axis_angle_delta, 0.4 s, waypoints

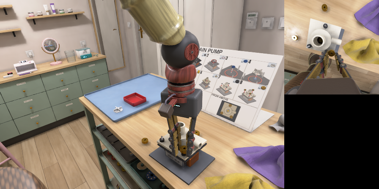R 525 -118 101, 1 -1 -100, 31 -95 1, 23. Camera 209 -385 466, 54 73 -42, 77 -63 -11

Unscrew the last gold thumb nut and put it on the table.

position: 0.6 -0.7 -0.1; rotation: -0.01 0.00 1.00 55.8; gripper: 1.6
